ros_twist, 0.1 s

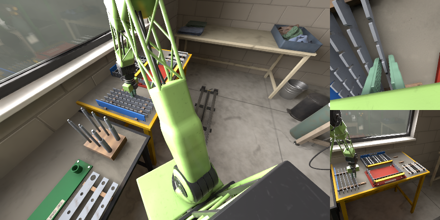R 702 62 10, 0 0 -100, 66 -75 1, 19. Base. Camera 9 159 627, 58 -30 -76, -46 -89 0

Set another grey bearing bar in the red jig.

twist: {linear: {x: -0.004, y: 0.002, z: -0.002}, angular: {x: 0.00, y: 0.00, z: 0.00}}
gripper: {position: 0.000}
cmd_vel: {linear: {x: 0.000, y: 0.000}, angular: {z: 0.00}}
